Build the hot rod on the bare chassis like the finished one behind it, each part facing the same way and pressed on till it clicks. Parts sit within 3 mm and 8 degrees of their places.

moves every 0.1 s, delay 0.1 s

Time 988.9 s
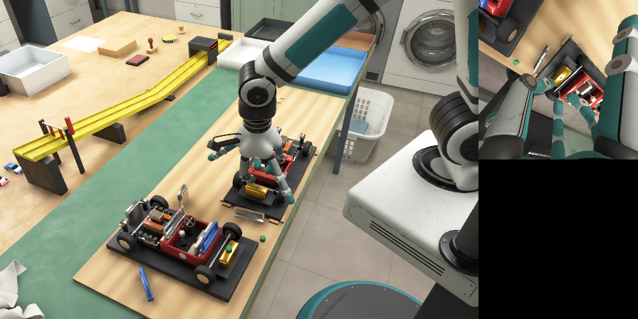C541 R507651408504599511550489586032t500476647i612464630m514519646r486519646l387463629e581521396

R490519478499481498500
R496523491499492499500
R500518498
R501510500
R501503500500500501500
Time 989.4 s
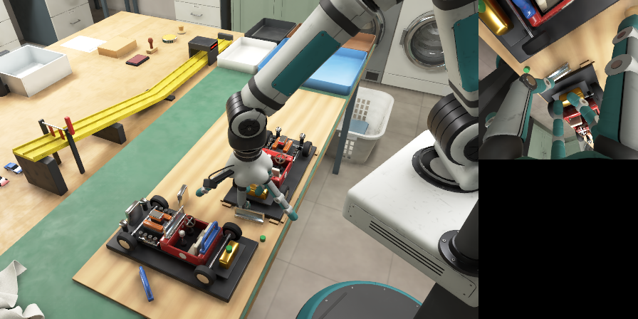C541 R504660402504599511533488594032t500476647i612464630m514519646r486519646l387463629e573524395

hold
hold
hold
hold
R501506500t500504500m498498500r502497500
R501513500t500505500m497497500r503496500
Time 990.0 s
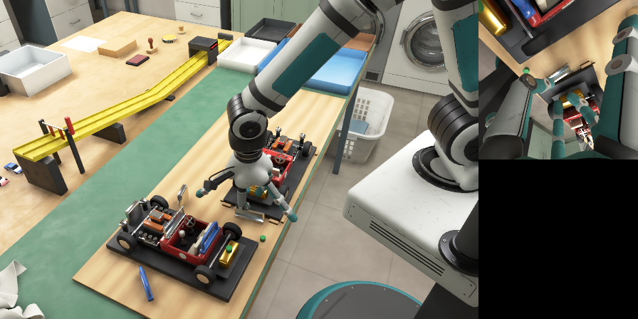C541 R504662402504599511533488594031t500477647i612464630m514519646r486519646l387463629e572525395

R501517500t500506500m497496500
R501517500t500506500m497496500r503496500
R501516500t500505500m497496500r503496500
R501512500t500506500m497496500r503496500
R501508500t500506500m497496500r503496500
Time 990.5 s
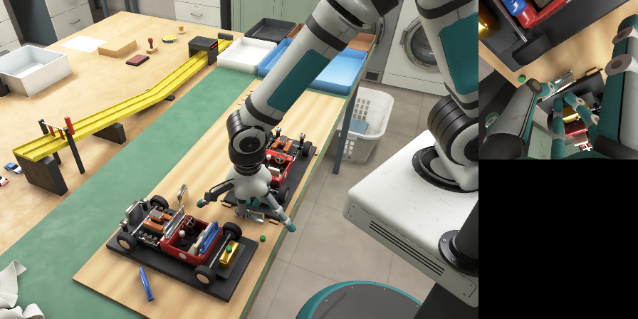C541 R504671402504599511533488594015t500486647i612464630m509514647r490513647l387463629e565528395

R501504500t500506500m497496500r503496500
Rt500506500m497496500r503496500
R501500501t500506500m497495500r503495500
Rm497495499r504495499
Rt500503499m499498499r502498499
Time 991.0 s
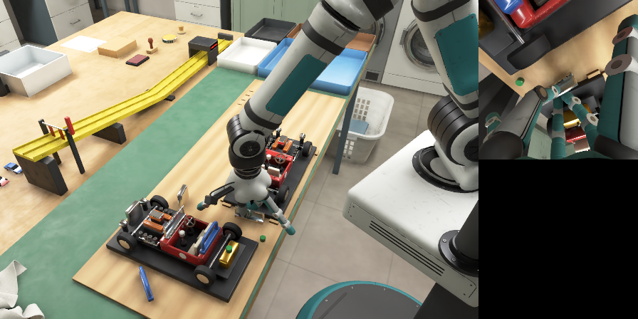C541 R504672402504599511533488594004t500493648i612464630m507509648r493509648l387463629e564529395

Rt500507495i499500500m496495496r504495496l502501501
Rt500512492i496501503m494492494r507491493l505501504
Rt500515490i494502505m492490492r508489491l506502505
Ri494502505r508490492l506502505
R502498500t500513492i494502505m492490493l506502505
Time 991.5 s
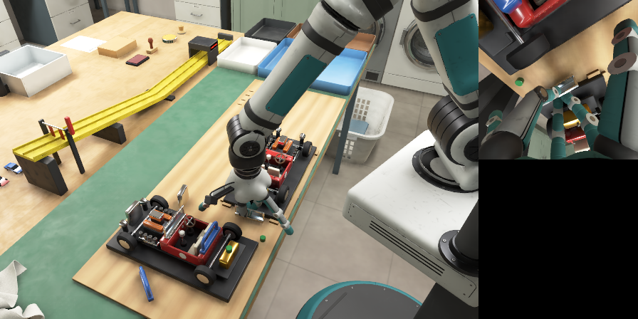C541 R504672402504599511533488594001t500495646i607465634m506508646r494508647l393465634e564529395

R502492499i494502505r508490493l506502505
R501485499i494502504l506502504
R501477500i494502504l506502504
R503470502i493502504l506502504
R505462507499500500500i493502504l507502504
